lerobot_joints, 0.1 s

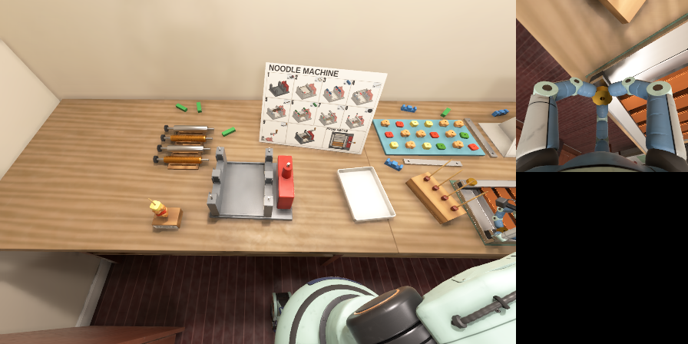R joints 66 48 86 5 44 -6, 234 -529 45, 0 0 -100, 45 -89 0, 21, tips 0 -18 131, 16 9 131, -16 10 131. Torso joints 321. Base. Head 0 57. Camera 37 211 696, 54 0 -84, 0 -100 0
{"j1.pos": 65.5, "j2.pos": 48.5, "j3.pos": 85.6, "j4.pos": 5.0, "j5.pos": 44.2, "j6.pos": -5.7, "grip.pos": 15, "thumb_x.pos": 0.0, "thumb_y.pos": -17.7, "thumb_z.pos": 130.8, "index_x.pos": 16.4, "index_y.pos": 9.1, "index_z.pos": 131.0, "middle_x.pos": -16.3, "middle_y.pos": 9.9, "middle_z.pos": 130.8, "t1.pos": 321.2, "forward.pos": 0.0, "left.pos": 0.0, "turn_left.pos": 0.0, "pan.pos": 0.1, "tilt.pos": 57.4}

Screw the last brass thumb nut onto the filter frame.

{"j1.pos": 65.6, "j2.pos": 49.1, "j3.pos": 84.8, "j4.pos": 5.2, "j5.pos": 44.9, "j6.pos": -9.5, "grip.pos": 4, "thumb_x.pos": 0.0, "thumb_y.pos": -14.2, "thumb_z.pos": 129.3, "index_x.pos": 11.0, "index_y.pos": 7.6, "index_z.pos": 128.5, "middle_x.pos": -11.3, "middle_y.pos": 6.4, "middle_z.pos": 128.3, "t1.pos": 321.2, "forward.pos": 0.1, "left.pos": -0.2, "turn_left.pos": 0.0, "pan.pos": 0.1, "tilt.pos": 57.4}
